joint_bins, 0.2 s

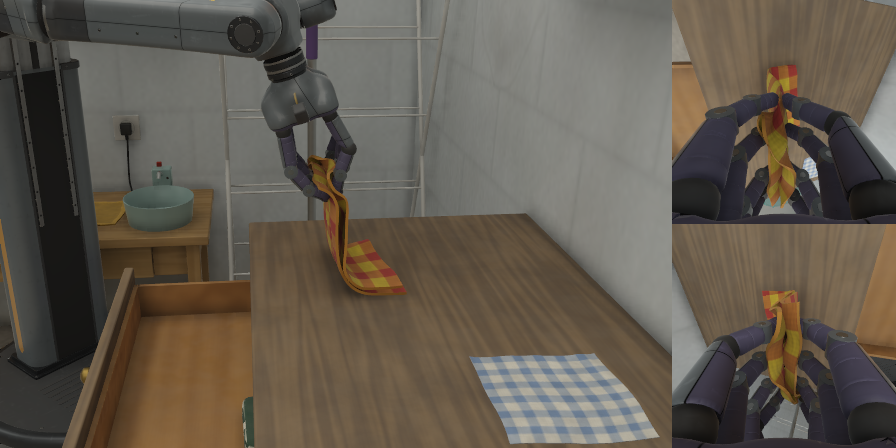R joints 74 21 -74 50 -101 70 -20, 819 -48 958, 22 24 -94, -67 -66 -33, 1, tips 22 -9 176, 22 11 177, -22 8 177, -22 -11 176. L joints 79 18 -87 64 -118 83 93, 747 36 944, 27 19 -94, 67 67 33, 0, tips 22 4 176, 22 -16 177, -22 -11 176, -22 7 175. Torso joints 704. Camera 1467 -866 1314, -57 73 -38, 79 62 1

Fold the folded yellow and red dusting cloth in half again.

125 132 127 135 127 124 131 0 128 128 128 128 128 128 128 128 128 128 128 128 127 128 127 129 127 127 130 0 128 128 128 128 128 128 128 128 128 128 128 128 128
